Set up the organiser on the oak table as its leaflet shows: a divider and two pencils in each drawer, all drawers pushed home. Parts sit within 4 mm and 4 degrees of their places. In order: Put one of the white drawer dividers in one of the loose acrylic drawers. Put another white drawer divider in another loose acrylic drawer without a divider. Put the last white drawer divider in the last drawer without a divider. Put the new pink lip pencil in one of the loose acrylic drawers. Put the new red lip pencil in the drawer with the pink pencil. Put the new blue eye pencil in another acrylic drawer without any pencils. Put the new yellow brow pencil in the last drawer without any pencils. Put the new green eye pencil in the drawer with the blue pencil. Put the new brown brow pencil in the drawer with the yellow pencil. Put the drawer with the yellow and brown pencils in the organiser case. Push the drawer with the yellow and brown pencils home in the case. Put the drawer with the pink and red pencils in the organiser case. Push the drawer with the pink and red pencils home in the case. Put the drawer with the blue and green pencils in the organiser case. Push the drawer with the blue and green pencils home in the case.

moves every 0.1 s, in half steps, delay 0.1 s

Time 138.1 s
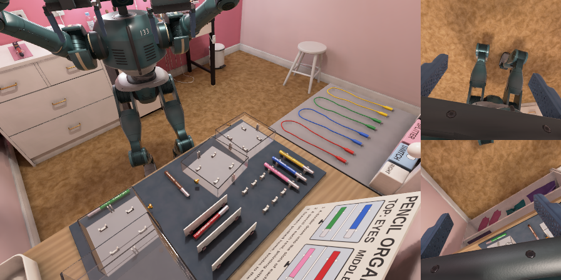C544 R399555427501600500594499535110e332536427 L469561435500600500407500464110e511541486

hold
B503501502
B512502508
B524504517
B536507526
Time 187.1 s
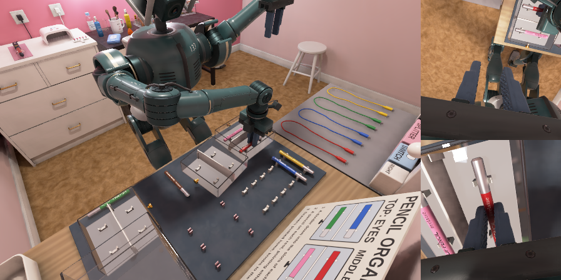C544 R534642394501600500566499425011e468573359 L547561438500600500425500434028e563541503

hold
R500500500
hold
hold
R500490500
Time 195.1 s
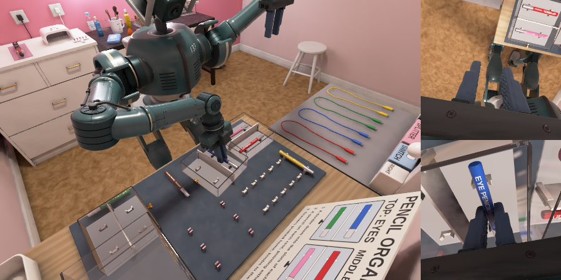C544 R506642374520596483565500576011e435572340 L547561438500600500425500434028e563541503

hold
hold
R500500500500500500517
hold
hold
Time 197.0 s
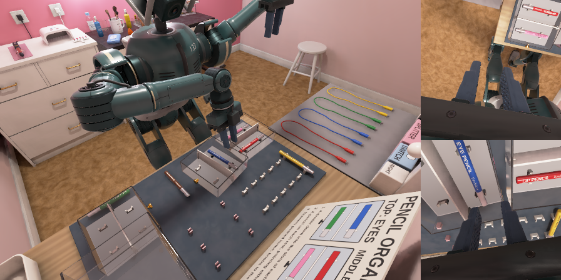C544 R515623376519596482569500573028e439562344 L547561438500600500425500434028e563541503

R603496524500506500500
R606498523500506500500
R606498523498506499500
R601498523499506497500
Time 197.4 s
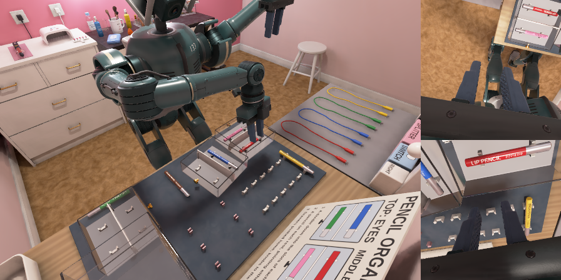C544 R537622381517597482572500569028e459563354 L547561438500600500425500434028e563541503

R591498521499506497500
R573498515
R549500509498502499500
R526500504
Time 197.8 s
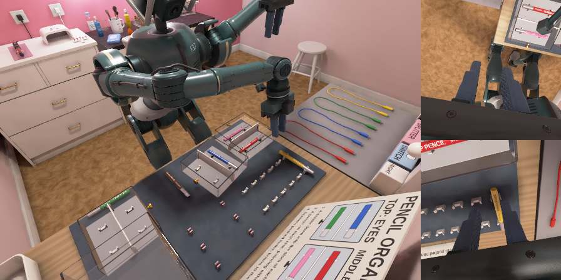C544 R554621385517597481575500566028e474566368 L547561438500600500425500434028e563541503

R511500502
R503500499501500498500
R501500498
hold
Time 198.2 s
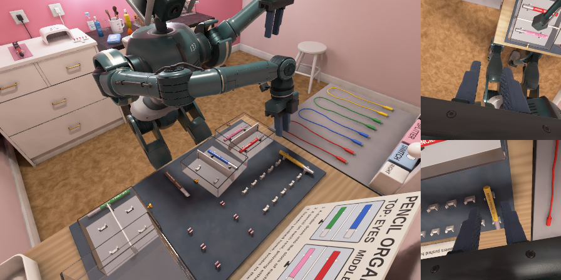C544 R556621386517597481575500566028e476567371 L547561438500600500425500434028e563541503

R505504492
R513514482
R527528465
R539544444
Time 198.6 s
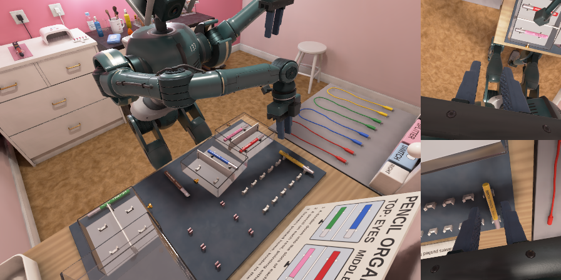C544 R558623383517597481575499566028e476568371 L547561438500600500425500434028e563541503

R544554438
R542554444
R529550461
R513546482
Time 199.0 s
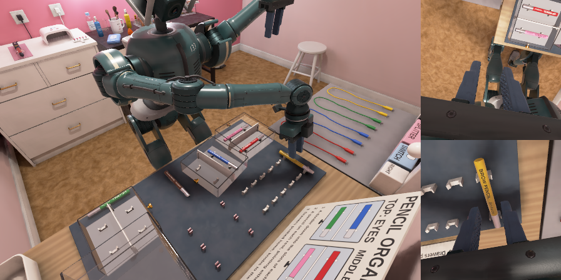C544 R567634371517597481575500566028e482577377 L547561438500600500425500434028e563541503

R503540495
R500532500
R500520500
hold
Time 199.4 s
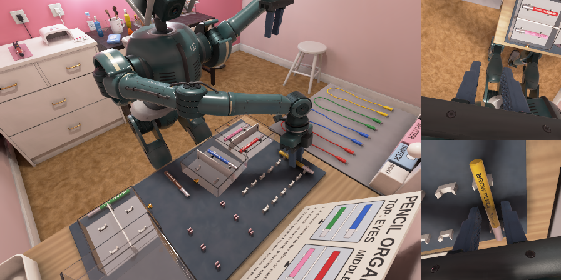C544 R567642370517597481575500566028e483583379 L547561438500600500425500434028e563541503

hold
hold
R500500500500500500472
hold
hold
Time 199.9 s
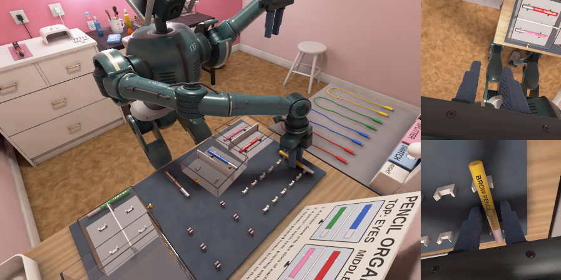C544 R568643369517597481575500566022e483583379 L547561438500600500425500434028e563541503

hold
hold
hold
R500492500
R500476500
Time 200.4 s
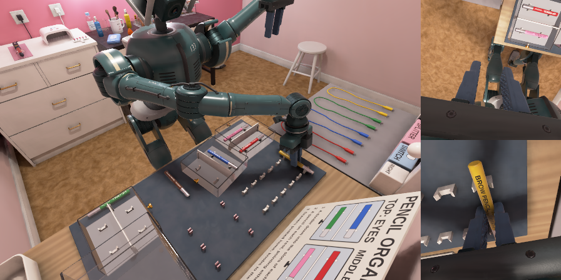C544 R568643369517597481575500566011e483583379 L547561438500600500425500434028e563541503

R500454500
R498432499
R481428493
R453440485
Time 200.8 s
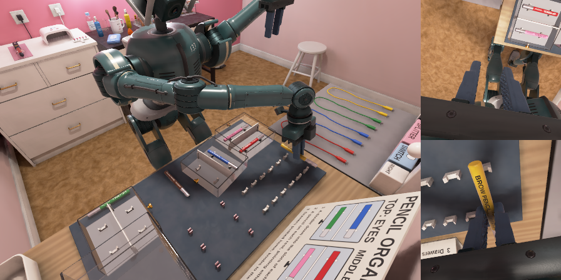C544 R567631369517597481575499566011e483578378 L547561438500600500425500434028e563541503

R424462474
R406484470
R397496469
R394500467
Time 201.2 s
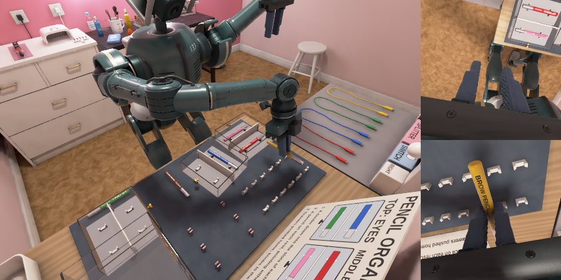C544 R551624364518596481575499566011e470570362 L547561438500600500425500434028e563541503

R395500465e407480437
R396502466
R396502466
R395502468
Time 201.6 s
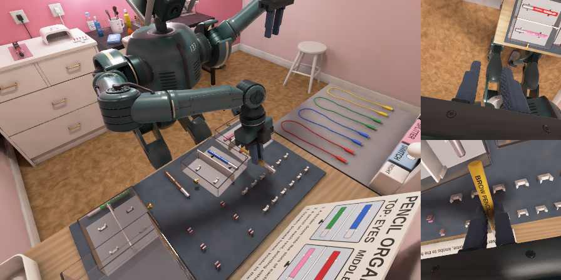C544 R529624357518596481575499566011e449566347 L547561438500600500425500434028e563541503

R395500468
R396500466
R396502466
R396502466
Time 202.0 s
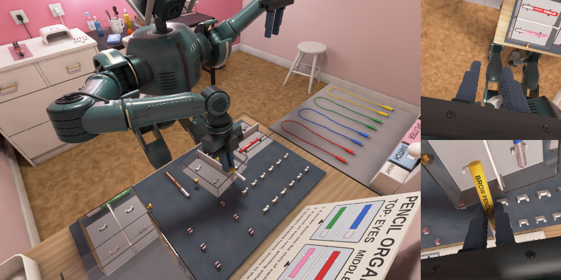C544 R506624349518596481575499566011e427566340 L547561438500600500425500434028e563541503

R396500466
R396500466e390510507
R396500466e392512515
R398500467
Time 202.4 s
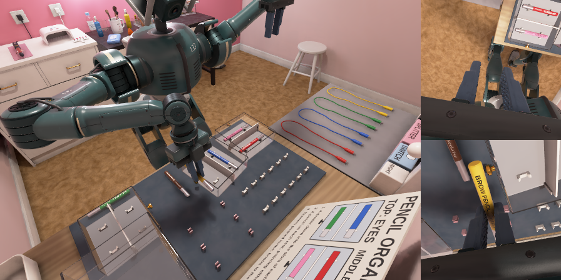C544 R484624342518596480575499566011e403568339 L547561438500600500425500434028e563541503

R398500467
R398500467
R399500465
R399500465
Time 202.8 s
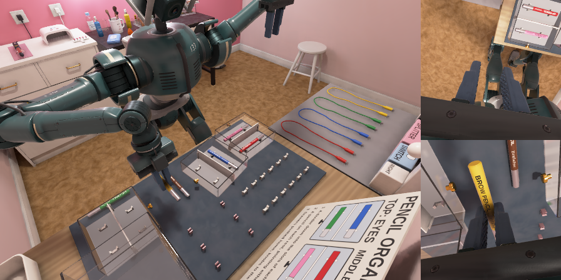C544 R462624334518596481575499566011e380574345 L547561438500600500425500434028e563541503

R402498467
R410498470
R429500477
R453500485
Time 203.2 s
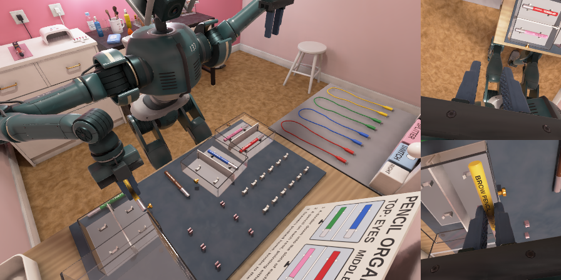C544 R442623328518596481575500566011e362582356 L547561438500600500425500434028e563541503

R475500491
hold
hold
hold
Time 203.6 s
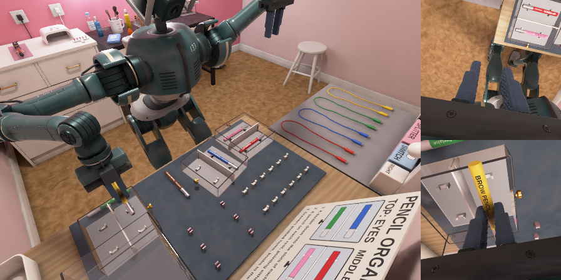C544 R437624326517597480575500566011e357584360 L547561438500600500425500434028e563541503

R508510491
R514520481
R521536473
R525548471
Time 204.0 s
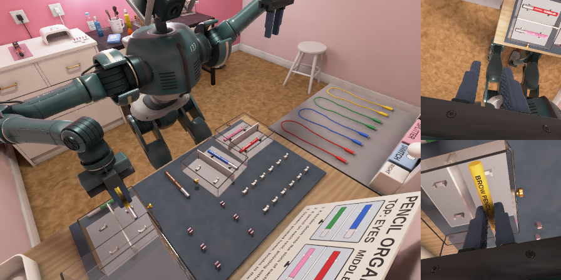C544 R439626323517597481575500566011e359584359 L547561438500600500425500434028e563541503

R517556480
R505554492
R501542498
R500530500
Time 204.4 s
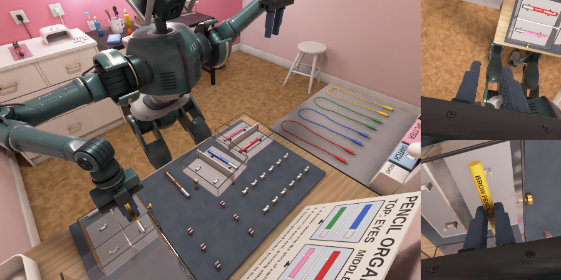C544 R442638320517597481575500566011e362583356 L547561438500600500425500434028e563541503

R500524500
R500518500
R500510500
hold
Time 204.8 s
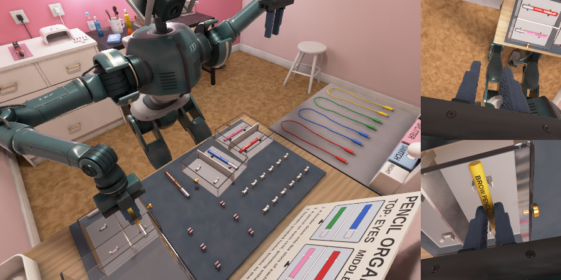C544 R442643320517597480575500566011e362584356 L547561438500600500425500434028e563541503

hold
hold
R500500500500500500517
hold
hold
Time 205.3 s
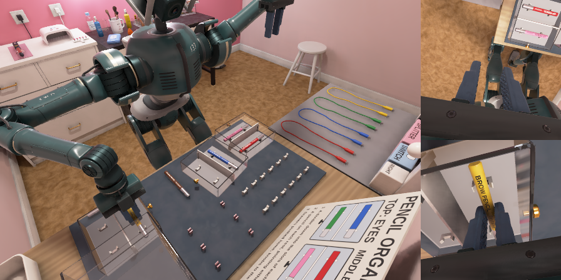C544 R442643320517597480575500566016e362584356 L547561438500600500425500434028e563541503

hold
hold
hold
R500488500
R500470500
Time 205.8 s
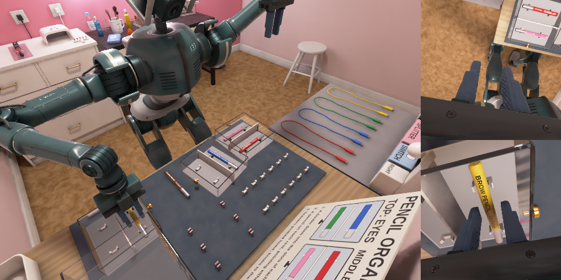C544 R442643320517597480575500566028e362584356 L547561438500600500425500434028e563541503

R500456500500504500500
R500448500502508501500
R500446500504522500500
R499450502509544501500
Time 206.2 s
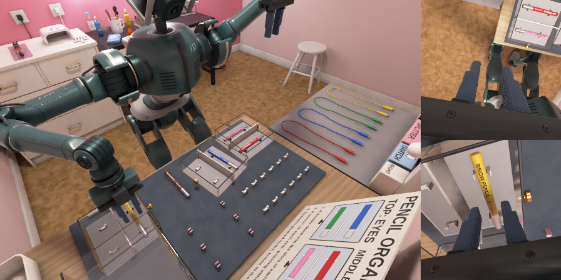C544 R442634320516597480577500564028e362583356 L547561438500600500425500434028e563541503

R494458506512562500500
R489466514513568499500
R484476525513570499500e502490501
R479486534513570499500e497494505
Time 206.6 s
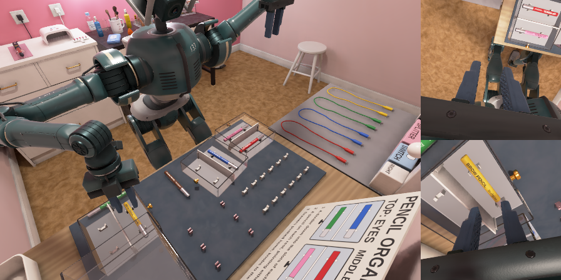C544 R441625321510598483596496528028e365581354 L547561438500600500425500434028e563541503

R475492541513570499500e492500509
R474496545513572499500
R473496547513570499500
R473498547514570500500
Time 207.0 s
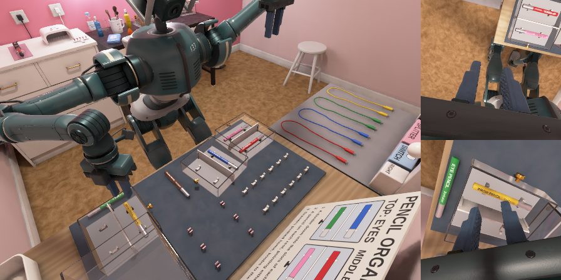C544 R436622330503599489597494476028e363581356 L547561438500600500425500434028e563541503

R475498543514566500500
R479498537512556500500
R486498529507542500500
R491498518504528500500
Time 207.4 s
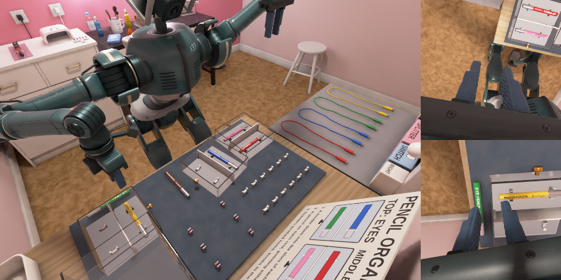C544 R431622339501600497575498434028e359583359 L547561438500600500425500434028e563541503

R496500510503516499500
R498500503
hold
hold
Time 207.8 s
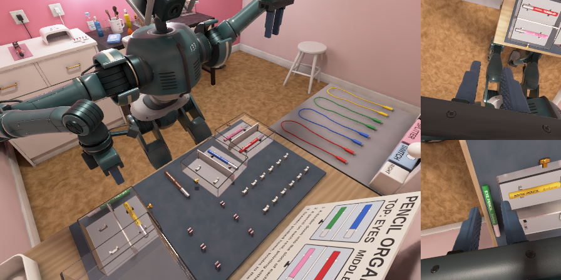C544 R429622342501600500565499424028e358584360 L547561438500600500425500434028e563541503

hold
R490510496498500499490
R476522490495500497500
R458540483491500492500e459540555
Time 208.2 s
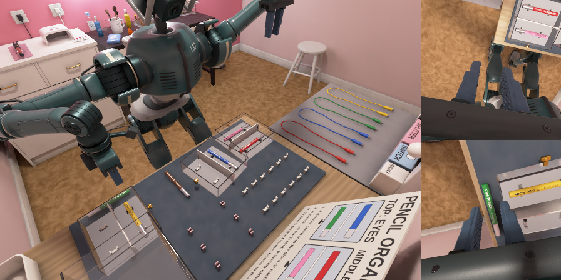C544 R428623341502600499565498424021e357584361 L547561438500600500425500434028e563541503

R446554478487498490500e448550571
R452552479487498490500
R465546485491500492500
R486542489
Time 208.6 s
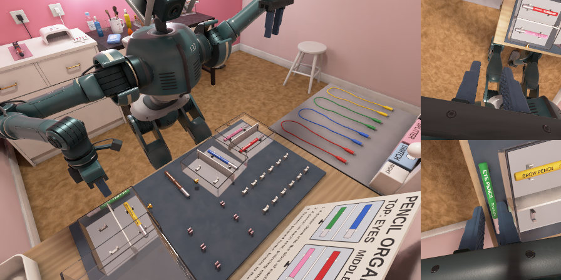C544 R418634337508599491565487425018e348592374 L547561438500600500425500434028e563541503

R498540492
R501532494
R502522497
R501516498
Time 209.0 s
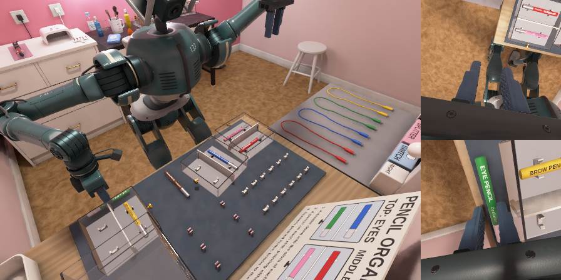C544 R417641335509599489564486425018e346593377 L547561438500600500425500434028e563541503

R500514500502500501500
R499510502507500507500
R499506502513500513500
R499504502513500513500
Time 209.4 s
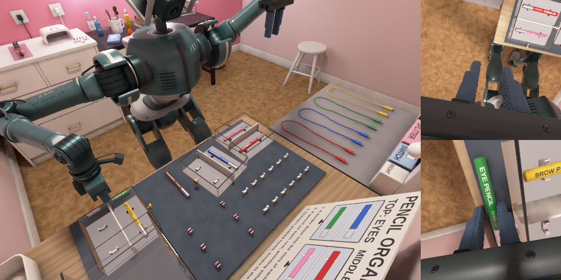C544 R417644335506600493565491424018e347592376 L547561438500600500425500434028e563541503

R499502502511500509500
hold
hold
hold
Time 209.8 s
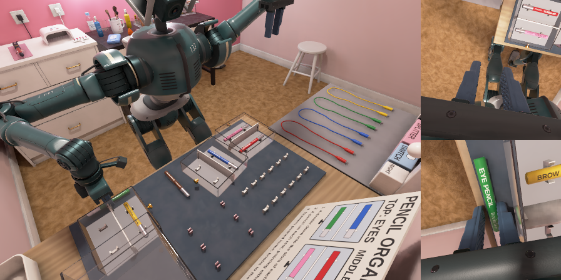C544 R417644335501600499565499424018e350590370 L547561438500600500425500434028e563541503

R500500500500500500482
hold
hold
hold
R500490500
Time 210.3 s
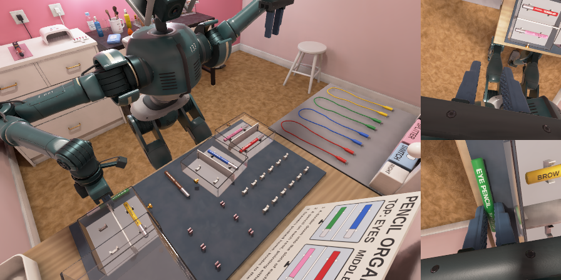C544 R417644335501600499565499424011e350590370 L547561438500600500425500434028e563541503

R500474500500502500500
R500452500500510500500
R502430501500524500500
R518424504502538501500
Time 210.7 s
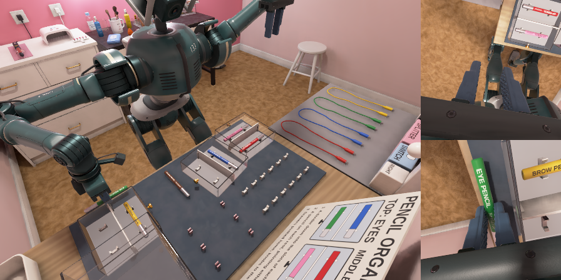C544 R417639335501600499563499422011e350590370 L547561438500600500425500434028e563541503

R549436512502548501500
R578458518502552501500
R598478524500550500500
R608492527500550500500e578450431
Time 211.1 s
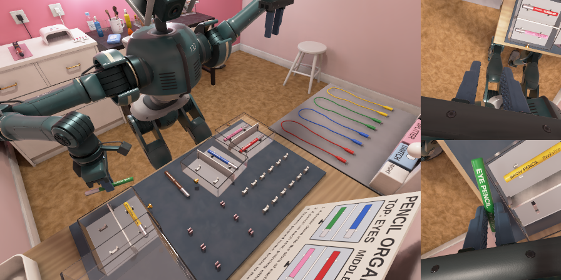C544 R426625338500600500534500406011e356585362 L547561438500600500425500434028e563541503

R611498529500550500500e586448434
R611496527499550497500
R611498527499548497500
R612498525501548498500
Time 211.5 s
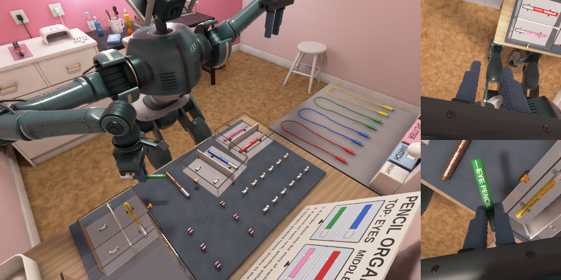C544 R450624344500600500498500400011e375575347 L547561438500600500425500434028e563541503

R613498526501550498500
R613498526499550497500e616464476
R612496525498550499500
R603496524498546499500
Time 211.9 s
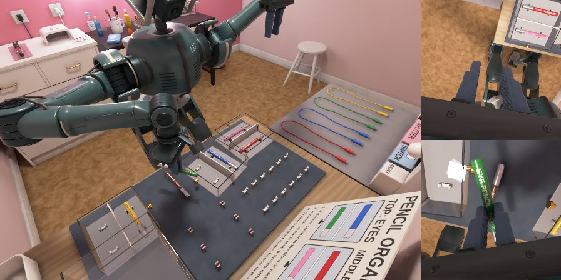C544 R474623350500600500463500407011e399567340 L547561438500600500425500434028e563541503

R591498521499538497500
R569500515499530497500
R544500509501520498500
R523498505501510498500
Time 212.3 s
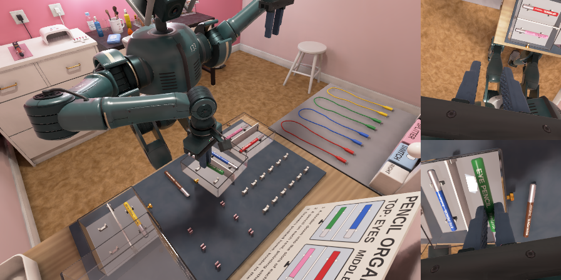C544 R493623355500600500438500421011e419563339 L547561438500600500425500434028e563541503

R509498501
hold
hold
hold
R494510506
